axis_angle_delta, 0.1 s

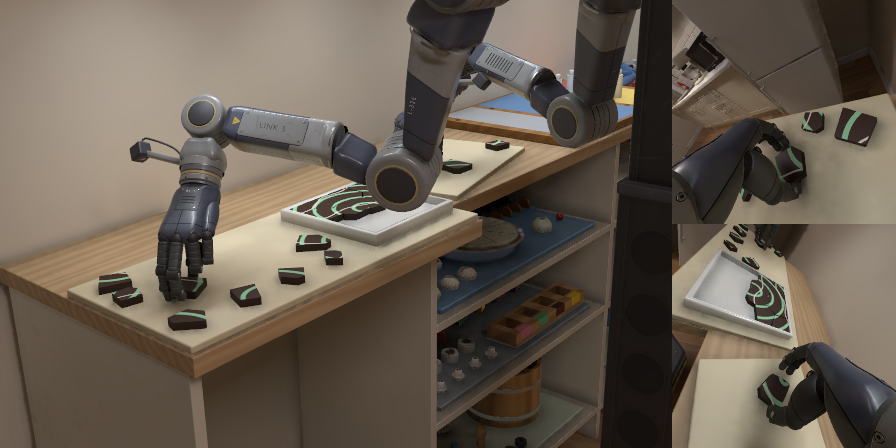R 484 -216 45, 1 2 -100, 42 91 2, 55, tips 15 12 124, 24 82 126, 7 82 126, -10 40 66, -21 39 60. L 422 419 28, -1 2 -100, 50 -86 -2, 55, tips 15 -12 125, 24 -82 126, 6 -82 125, -10 -40 66, -21 -39 59. Base. Camera -543 1140 532, 64 -69 -34, -74 -67 -4

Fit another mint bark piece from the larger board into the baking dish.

right position: 0.0 0.0 0.0; gripper: 5.5; thumb: 0.0 -0.1 0.0; index: 0.0 0.0 0.0; middle: 0.0 0.0 0.0; ring: 0.0 0.0 0.1; little: 0.0 0.0 0.0
left position: 0.0 0.0 0.0; gripper: 4.6; thumb: 0.0 -0.4 0.0; index: 0.0 0.4 0.0; middle: 0.0 0.4 0.0; ring: 0.0 0.0 0.0; little: 0.0 0.0 0.0
base: 0.0 0.0 0.0
